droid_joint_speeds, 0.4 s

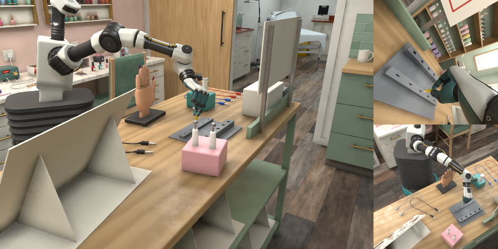R joints -40 137 50 -82 56 -126, 526 -676 78, -30 -32 -90, 45 -88 17, 0, tips 14 42 124, 16 54 125, 6 44 65, -10 41 58, -21 41 53. Torso joints 203. Base. Camera 32 -1746 503, 36 85 -38, 92 -39 1

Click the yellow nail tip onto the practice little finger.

[0.69, -0.08, 0.59, -0.39, 0.32, 0.09, 1.00, 0.000, 0.000, 0.000, 0.000, 0.000, 0.000, 0.000, 0.001, -0.002, 0.000, 0.002, -0.002, -0.001, 0.003, -0.004, 0.000, 0.000, 0.000, 0.000]
